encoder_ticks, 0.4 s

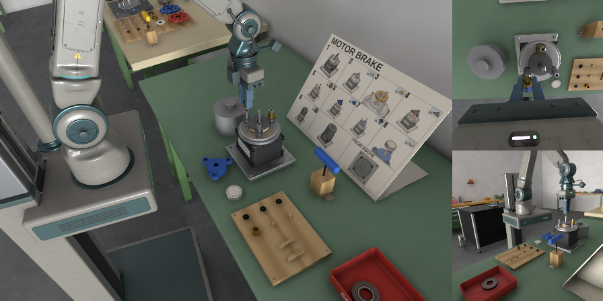R joints -9 17 -4 120 2 44 -8, 473 39 194, -1 0 -100, 20 -98 0, 17. Torso joints 544. Base. Camera 247 -672 737, 15 70 -70, 95 -29 -8
1947,2244,2000,3408,2071,2545,1956,17,544,0,0,2048

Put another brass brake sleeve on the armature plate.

1941,2260,1997,3415,2073,2522,1979,0,544,0,0,2048
